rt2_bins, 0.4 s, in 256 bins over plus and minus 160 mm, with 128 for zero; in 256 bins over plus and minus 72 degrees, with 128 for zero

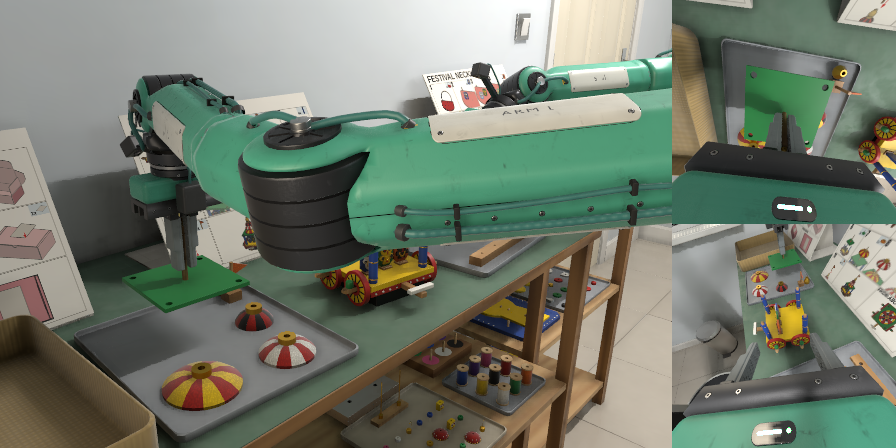R 575 -124 182, 26 80 -54, 95 -31 0, 75. L 750 320 115, 0 1 -100, -21 -98 -1, 7. Base. Camera 129 815 436, 56 -76 -33, -81 -59 0

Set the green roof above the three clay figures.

0 128 128 128 128 128 128 82 104 60 156 127 128 125 255 128 128 128
